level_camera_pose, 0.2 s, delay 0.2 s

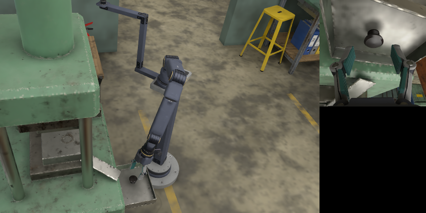R 53 1342 944, -28 94 -21, 59 0 -81, 64. Camera 2154, 9 68 73, 99 -13 0
R513836486472594479559500419064

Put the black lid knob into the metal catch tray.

R516823488472594480559500419080
